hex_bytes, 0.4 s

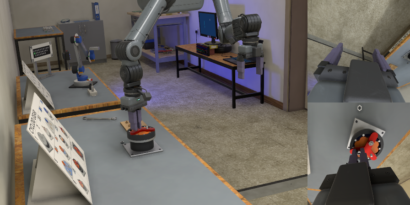R -104 535 1502, 0 100 0, 66 0 75, 12. L 376 408 1705, 0 100 0, -84 0 -54, 94. Base. Camera 1488, -2 28 96, 100 7 0

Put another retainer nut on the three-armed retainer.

802800819800800800B6B800800800800800800000800800800
